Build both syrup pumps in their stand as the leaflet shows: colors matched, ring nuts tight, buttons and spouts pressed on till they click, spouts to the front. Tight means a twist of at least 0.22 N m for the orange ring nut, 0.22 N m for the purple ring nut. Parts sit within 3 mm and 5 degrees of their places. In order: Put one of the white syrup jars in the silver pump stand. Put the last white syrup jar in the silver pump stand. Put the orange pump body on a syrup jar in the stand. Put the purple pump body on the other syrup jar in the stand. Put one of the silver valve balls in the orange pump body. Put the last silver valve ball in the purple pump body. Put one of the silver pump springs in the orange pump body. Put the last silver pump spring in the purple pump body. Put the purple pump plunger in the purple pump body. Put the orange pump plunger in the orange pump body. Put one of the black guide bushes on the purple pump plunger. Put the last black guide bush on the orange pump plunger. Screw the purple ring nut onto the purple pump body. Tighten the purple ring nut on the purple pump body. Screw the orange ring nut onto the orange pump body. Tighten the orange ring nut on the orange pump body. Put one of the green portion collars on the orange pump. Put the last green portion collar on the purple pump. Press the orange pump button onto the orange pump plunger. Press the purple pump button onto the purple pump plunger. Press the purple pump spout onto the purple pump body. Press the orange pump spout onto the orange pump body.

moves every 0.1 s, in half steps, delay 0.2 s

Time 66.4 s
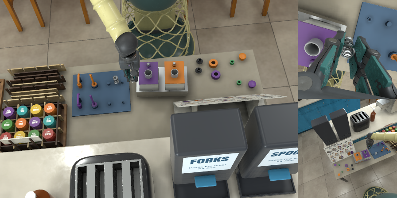C563 R470826446500600500400500501020e415713537

R598498521e560496496
R598500521e562498496
R598500521e562502496
R592500519e558504496
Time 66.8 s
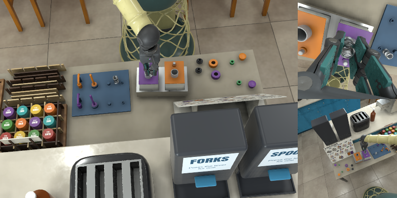C563 R492824451500600500400500501020e429712537

R572506516
R550510512
R524508506
R506502500
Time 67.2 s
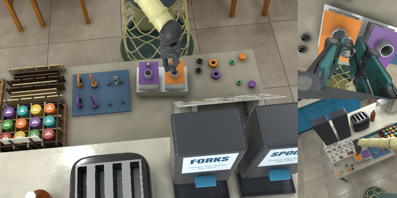C563 R510825455499600500400499501019e440713536

R500498500
hold
R500500500
R500510500
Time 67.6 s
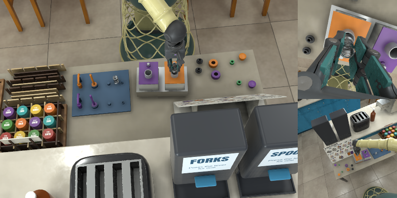C563 R512826455500600500400500501019e441713535

R500520500
R500526498
R500528498
R500532500
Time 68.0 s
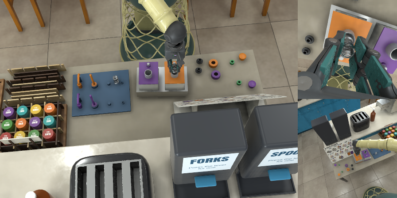C563 R512829455500600500400500501019e442714534

R500532502500500500514
R500520502
hold
hold
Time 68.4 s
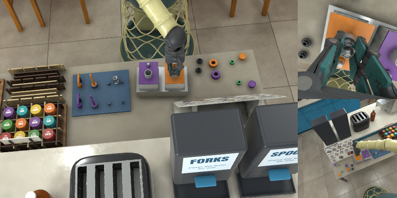C563 R512835455500600500400500501024e443716532

hold
hold
R474484502
R444470506e448482518
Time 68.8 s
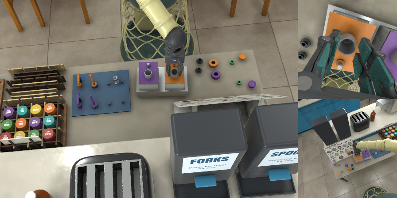C563 R512835455500600500400500501034e443715532

R418476511e432480522
R404494511500500500505e428484522
R402500511e428486522
R402500511e430488522
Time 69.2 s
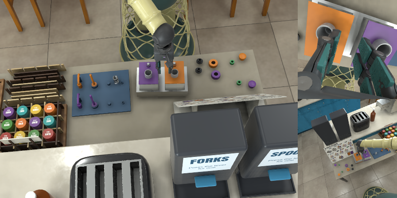C563 R495831457500600500400500501034e430712537

R402498511500500502497e432490524
R404502511
R406514511
R408528511
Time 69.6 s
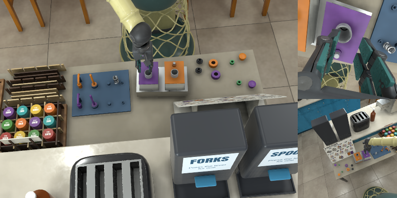C563 R474832459500600499400500501036e414709542

R414544509
R420554508e450516494
R426558508e454518492
R430554508
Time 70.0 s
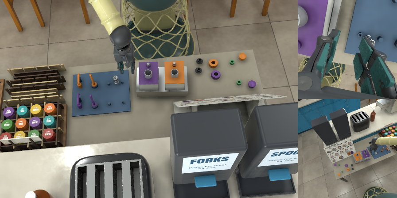C563 R454841461500600500400500501036e402711544

R446542506
R466528504
R484514504
hold
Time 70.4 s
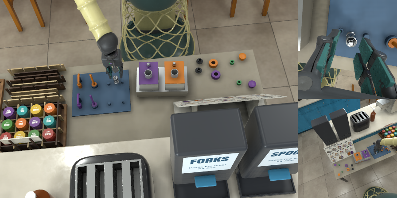C563 R442850463500600500400500501036e396714542

R500498500500500500500
hold
R500504500
R500524498
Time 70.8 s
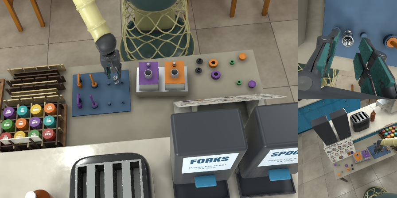C563 R441851463500600500400500501036e395714542

R500544498
R500550498
R500542500
R502522502
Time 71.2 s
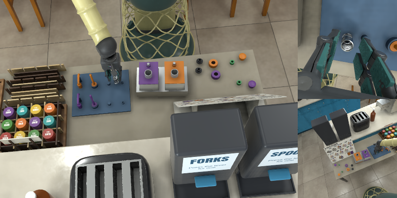C563 R441859462500600500400500501036e398717537

hold
hold
R500500500500500500476
R500500500
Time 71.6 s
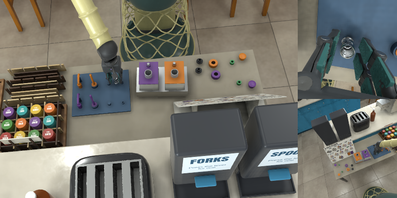C563 R441862463500600500400500501036e399718536

hold
hold
hold
hold
R508466498e492490516
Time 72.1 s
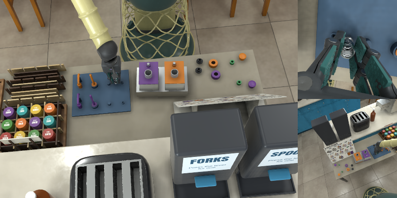C563 R441862463500600500400500501020e399718536

R520432498e492480532
R542418496e508474530
R558420490e524476522
R568420486e530478518
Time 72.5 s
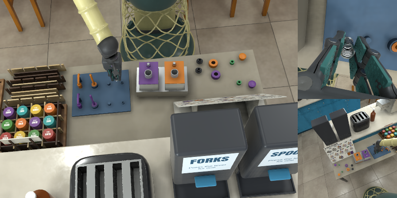C563 R446850462500600500400500501020e398714541

R568420488e530482516
R570422490e532484514
R574430488e538486506
R584448483e550492494
